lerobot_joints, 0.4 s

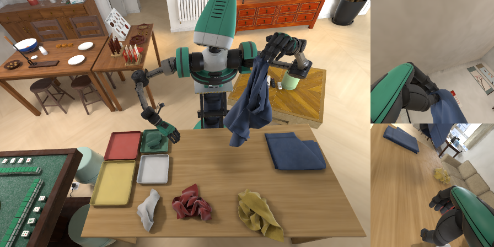R joints 27 77 -24 107 111 -56 -48, 458 -281 194, 9 15 -99, 49 85 17, 48, tips 15 15 124, 21 78 126, 4 79 125, -12 79 121, -28 80 110. L joints 94 58 -42 107 89 -24 13, 495 121 728, 65 -71 -27, -18 20 -96, 0, tips 14 -39 125, 21 -52 126, 3 -51 126, -13 -47 122, -27 -49 110. Torso joints 285. Base. Camera 1068 -118 1108, -61 -8 -79, -1 100 -9
{"right_j1.pos": 26.6, "right_j2.pos": 77.1, "right_j3.pos": -24.3, "right_j4.pos": 107.3, "right_j5.pos": 110.7, "right_j6.pos": -56.2, "right_j7.pos": -47.6, "right_grip.pos": 51, "right_thumb_x.pos": 15.1, "right_thumb_y.pos": 14.9, "right_thumb_z.pos": 124.3, "right_index_x.pos": 20.5, "right_index_y.pos": 78.0, "right_index_z.pos": 125.7, "right_middle_x.pos": 3.6, "right_middle_y.pos": 78.7, "right_middle_z.pos": 125.5, "right_ring_x.pos": -12.3, "right_ring_y.pos": 78.9, "right_ring_z.pos": 121.3, "right_little_x.pos": -27.7, "right_little_y.pos": 80.3, "right_little_z.pos": 109.5, "left_j1.pos": 93.5, "left_j2.pos": 58.2, "left_j3.pos": -41.8, "left_j4.pos": 106.5, "left_j5.pos": 89.2, "left_j6.pos": -24.4, "left_j7.pos": 12.8, "left_grip.pos": 0, "left_thumb_x.pos": 14.0, "left_thumb_y.pos": -38.5, "left_thumb_z.pos": 124.7, "left_index_x.pos": 21.3, "left_index_y.pos": -52.3, "left_index_z.pos": 126.3, "left_middle_x.pos": 2.9, "left_middle_y.pos": -51.0, "left_middle_z.pos": 125.5, "left_ring_x.pos": -12.5, "left_ring_y.pos": -47.1, "left_ring_z.pos": 121.6, "left_little_x.pos": -27.1, "left_little_y.pos": -49.2, "left_little_z.pos": 109.6, "t1.pos": 285.0, "forward.pos": 0.0, "left.pos": 0.0, "turn_left.pos": 0.0}

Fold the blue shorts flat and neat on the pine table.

{"right_j1.pos": 26.5, "right_j2.pos": 77.4, "right_j3.pos": -24.1, "right_j4.pos": 107.4, "right_j5.pos": 110.8, "right_j6.pos": -56.0, "right_j7.pos": -47.6, "right_grip.pos": 50, "right_thumb_x.pos": 15.3, "right_thumb_y.pos": 14.4, "right_thumb_z.pos": 124.4, "right_index_x.pos": 20.5, "right_index_y.pos": 78.0, "right_index_z.pos": 125.7, "right_middle_x.pos": 3.6, "right_middle_y.pos": 78.8, "right_middle_z.pos": 125.5, "right_ring_x.pos": -12.5, "right_ring_y.pos": 79.6, "right_ring_z.pos": 121.3, "right_little_x.pos": -27.6, "right_little_y.pos": 80.5, "right_little_z.pos": 109.5, "left_j1.pos": 89.3, "left_j2.pos": 54.8, "left_j3.pos": -36.1, "left_j4.pos": 107.9, "left_j5.pos": 105.0, "left_j6.pos": -27.7, "left_j7.pos": 0.0, "left_grip.pos": 0, "left_thumb_x.pos": 20.0, "left_thumb_y.pos": -75.8, "left_thumb_z.pos": 105.2, "left_index_x.pos": 19.0, "left_index_y.pos": -28.9, "left_index_z.pos": 115.2, "left_middle_x.pos": 4.8, "left_middle_y.pos": -40.4, "left_middle_z.pos": 119.5, "left_ring_x.pos": -12.5, "left_ring_y.pos": -47.5, "left_ring_z.pos": 121.8, "left_little_x.pos": -27.1, "left_little_y.pos": -49.1, "left_little_z.pos": 109.6, "t1.pos": 284.2, "forward.pos": -0.1, "left.pos": -0.1, "turn_left.pos": 0.0}
